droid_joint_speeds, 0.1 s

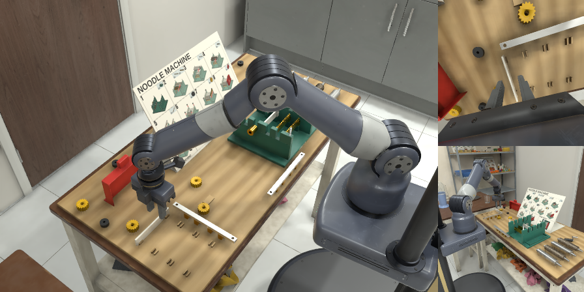R joints -31 62 58 0 60 127, 558 304 835, 0 -1 -100, -100 10 0, 32. Torso joints 505. Base. Camera 46 876 1791, 35 -63 -69, -87 -50 1

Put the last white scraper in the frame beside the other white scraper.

[-0.04, 0.11, -0.22, 0.00, 0.11, 0.04, 0.71, 0.000, 0.000, 0.000, 0.00]
